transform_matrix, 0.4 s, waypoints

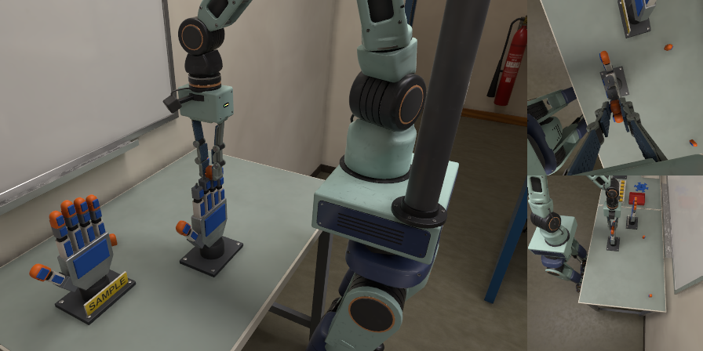R 353 136 234, -1 0 -100, 100 2 -1, 21. Base. Camera -125 759 644, 42 -77 -48, -87 -49 1
matrix: -0.018 1.000 -0.006 0.353 1.000 0.018 0.002 0.136 0.002 -0.006 -1.000 0.234; gripper: 0.021
base: 0.000 0.000 0.000

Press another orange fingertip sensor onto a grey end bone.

gripper: 0.038
